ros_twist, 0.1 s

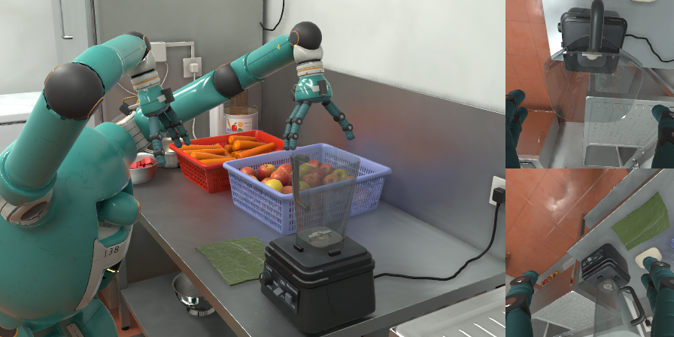R 305 -16 403, 34 2 -94, -9 100 -1, 126, tips 0 -75 146, 12 74 147, -12 74 147. L 621 95 420, 23 -23 -95, 69 72 0, 126, tips 0 85 139, 12 -84 140, -12 -84 141. Camera 808 -1121 782, -26 91 -33, 96 28 1

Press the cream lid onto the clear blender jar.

right_twist: {linear: {x: 0.000, y: 0.000, z: 0.000}, angular: {x: 0.00, y: 0.00, z: 0.00}}
right_gripper: {position: 0.126}
right_thumb: {thumb_x: 0.000, thumb_y: 0.000, thumb_z: 0.000}
right_index: {index_x: 0.000, index_y: 0.000, index_z: 0.000}
right_middle: {middle_x: 0.000, middle_y: 0.000, middle_z: 0.000}
left_twist: {linear: {x: 0.002, y: 0.057, z: 0.028}, angular: {x: 0.07, y: 0.06, z: -0.18}}
left_gripper: {position: 0.126}
left_thumb: {thumb_x: 0.000, thumb_y: -0.011, thumb_z: 0.010}
left_index: {index_x: 0.000, index_y: 0.001, index_z: 0.011}
left_middle: {middle_x: 0.000, middle_y: 0.031, middle_z: 0.021}
